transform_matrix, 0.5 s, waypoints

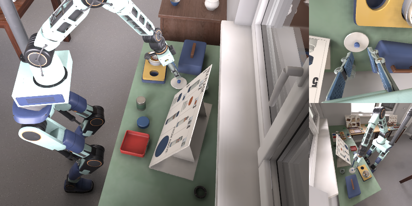R 613 82 84, 43 6 -90, -13 99 0, 42. Base. Camera 400 -955 1152, 6 62 -78, 99 -10 0
matrix: -0.893 -0.128 0.431 0.613 -0.115 0.992 0.056 0.082 -0.434 0.000 -0.901 0.084; gripper: 0.042
base: 0.000 0.000 0.000

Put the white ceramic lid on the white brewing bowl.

matrix: -0.885 -0.091 0.457 0.618 -0.085 0.996 0.035 0.074 -0.458 -0.008 -0.889 0.067
